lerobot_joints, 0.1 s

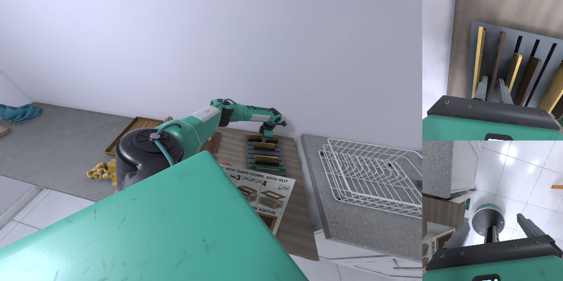R joints 76 73 -78 130 86 -91 76, 429 -331 292, 0 0 -100, -34 -94 0, 110. L joints 66 34 -86 44 83 -69 -29, 730 422 39, 0 0 -100, -62 -78 0, 24. Torso joints 821. Base. Head 58 48. Camera 97 66 750, 35 57 -75, 85 -53 0
{"right_j1.pos": 76.3, "right_j2.pos": 73.2, "right_j3.pos": -78.0, "right_j4.pos": 129.8, "right_j5.pos": 86.2, "right_j6.pos": -91.5, "right_j7.pos": 75.8, "right_grip.pos": 100, "left_j1.pos": 66.0, "left_j2.pos": 34.4, "left_j3.pos": -85.6, "left_j4.pos": 43.7, "left_j5.pos": 82.5, "left_j6.pos": -69.1, "left_j7.pos": -28.6, "left_grip.pos": 22, "t1.pos": 820.7, "forward.pos": 0.0, "left.pos": 0.0, "turn_left.pos": 0.0, "pan.pos": 58.0, "tilt.pos": 48.1}

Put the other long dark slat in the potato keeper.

{"right_j1.pos": 76.3, "right_j2.pos": 73.2, "right_j3.pos": -78.0, "right_j4.pos": 129.7, "right_j5.pos": 86.2, "right_j6.pos": -91.5, "right_j7.pos": 75.8, "right_grip.pos": 100, "left_j1.pos": 66.0, "left_j2.pos": 34.2, "left_j3.pos": -85.5, "left_j4.pos": 43.3, "left_j5.pos": 82.6, "left_j6.pos": -69.2, "left_j7.pos": -28.8, "left_grip.pos": 3, "t1.pos": 820.7, "forward.pos": 0.0, "left.pos": -0.1, "turn_left.pos": 0.0, "pan.pos": 57.9, "tilt.pos": 48.1}
